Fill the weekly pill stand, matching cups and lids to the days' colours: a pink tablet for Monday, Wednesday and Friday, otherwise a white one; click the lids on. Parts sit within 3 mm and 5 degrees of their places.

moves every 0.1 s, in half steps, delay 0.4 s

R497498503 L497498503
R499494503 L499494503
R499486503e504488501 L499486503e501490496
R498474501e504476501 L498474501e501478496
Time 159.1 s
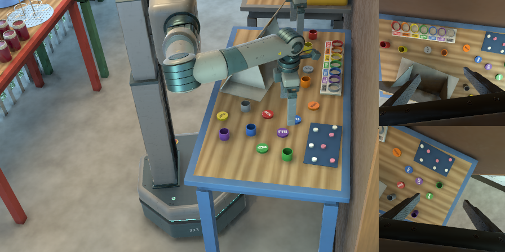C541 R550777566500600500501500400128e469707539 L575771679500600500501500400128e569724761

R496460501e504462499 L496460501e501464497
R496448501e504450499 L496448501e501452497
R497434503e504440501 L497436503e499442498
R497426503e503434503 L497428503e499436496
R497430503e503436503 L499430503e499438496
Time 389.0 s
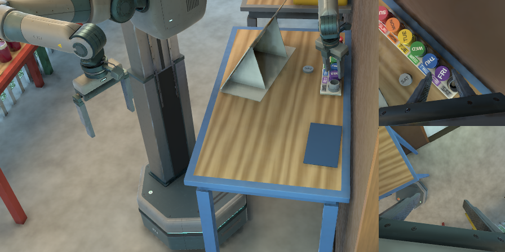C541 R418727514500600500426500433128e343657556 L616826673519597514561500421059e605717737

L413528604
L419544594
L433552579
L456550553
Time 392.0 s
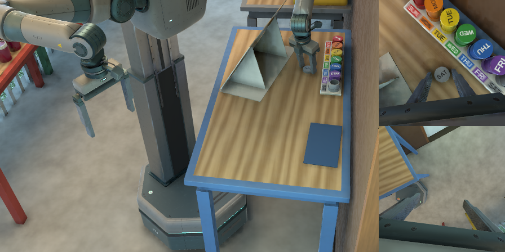C541 R418727514500600500426500433128e343657556 L594837699519597514561500421059e598717753

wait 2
L501488502
L505476496
L512456477
L518442456
L529434432
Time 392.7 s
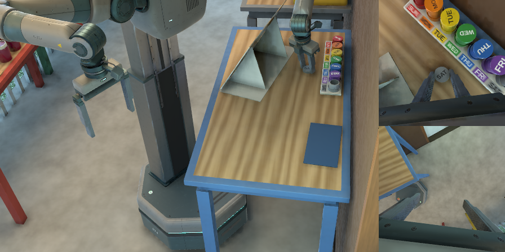C541 R418727514500600500426500433128e343657556 L594837699519597514561500421044e598717753

L539432413
L546440396
L551450387e531504416
L554464384e532504408
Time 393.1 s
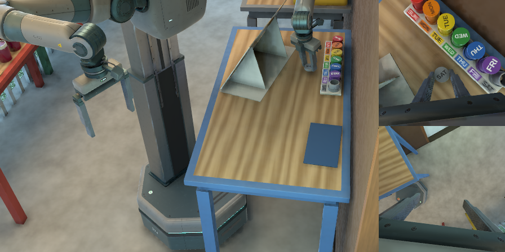C541 R418727514500600500426500433128e343657556 L595832696519597514561500421044e599715753

L552476388
L547490400
L538502418
L525512443
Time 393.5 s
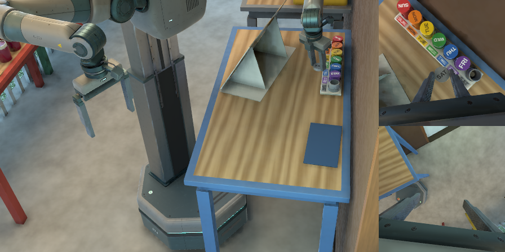C541 R418727514500600500426500433128e343657556 L602822681519597514561500421044e602715744

L516516466
L507514484
hold
hold
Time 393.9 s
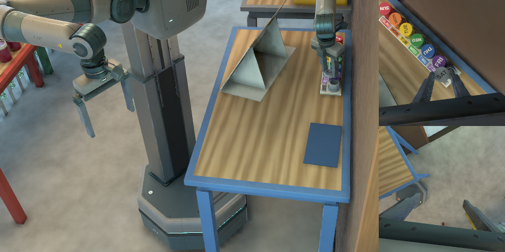C541 R418727514500600500426500433128e343657556 L610820666518597515561501421044e606717730

hold
hold
L498504501
L498510501
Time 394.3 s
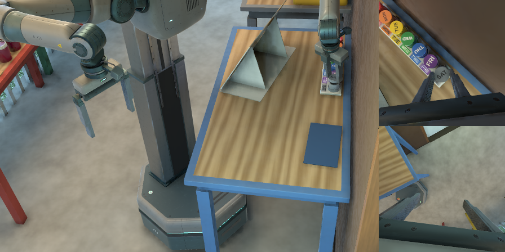C541 R418727514500600500426500433128e343657556 L613822660519597514561500421044e607718726

L498516501
L500520500
L501520502
L501520502
L500516500
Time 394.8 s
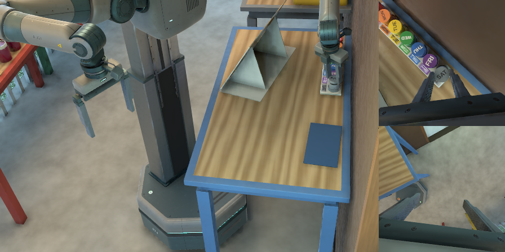C541 R418727514500600500426500433128e343657556 L613823660519597514561500421044e607719726

L499514498
L500512500
hold
L498506501
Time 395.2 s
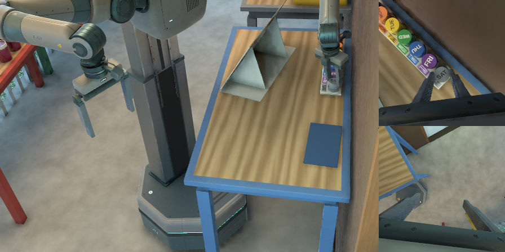C541 R418727514500600500426500433128e343657556 L613827660519597515561500421044e607721725

L498500501498500501515
L497498500498500501514
hold
hold
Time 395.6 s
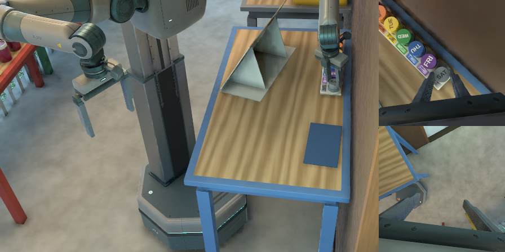C541 R417727514500600500426500433128e343657556 L613827660519597515561500421044e607721724

hold
hold
hold
hold
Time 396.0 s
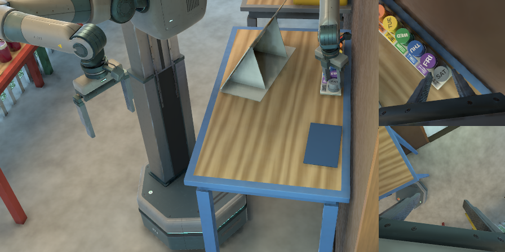C541 R418727514500600500426500433128e343657556 L613828659519597514561500421058e607721724

L500488503
L500472506
L492446509
L482422513
L466398521
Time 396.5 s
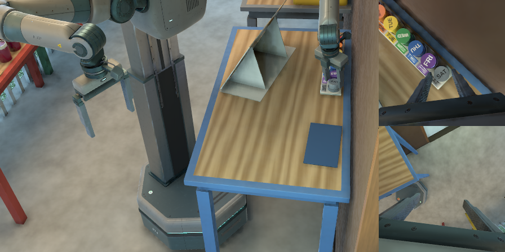C541 R417727514500600500426500433128e343657556 L613827659519597514561500421058e607721724

L451384526500500500517e502446540
L439380530
L436386530
L442402525
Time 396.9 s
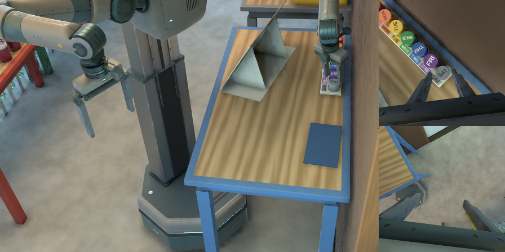C541 R418727514500600500426500433128e343657556 L612821660519597514561500421058e607718727

L454420520
L468444514
L479464510
hold
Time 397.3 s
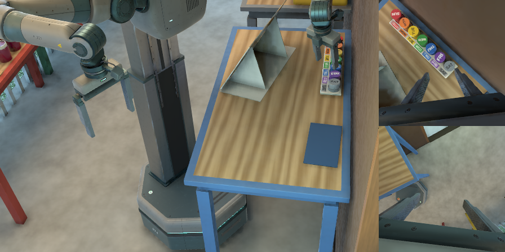C541 R418727514500600500426500433128e343657556 L603803664519597514561499421075e607710734

hold
L497496503
hold
hold
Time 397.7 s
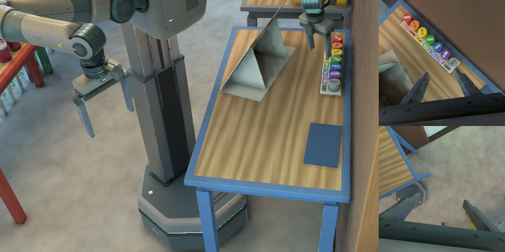C541 R417727514500600500426500433128e343657556 L598792666519597514561499421075e606707737

hold
hold
hold
hold
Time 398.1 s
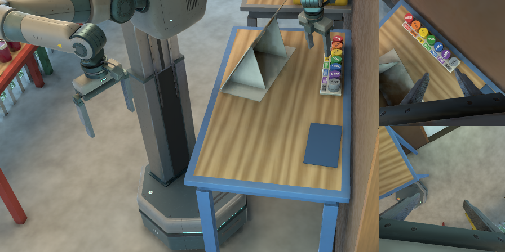C541 R418727514500600500426500433128e343657556 L597791667519597514561500421075e606706737

hold
hold
hold
hold
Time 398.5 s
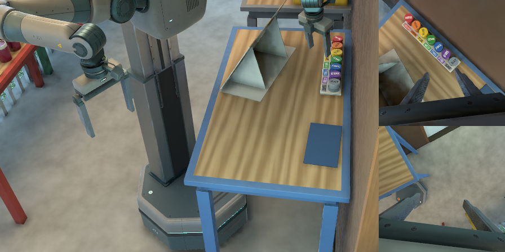C541 R418727514500600500426500433128e343657556 L597791666519597514561500421075e606706737

hold
hold
hold
hold
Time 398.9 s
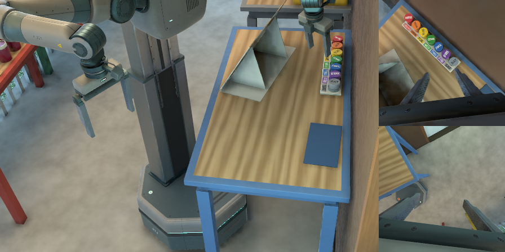C541 R418727514500600500426500433128e343657556 L597791666519597514561500421075e606706737

done
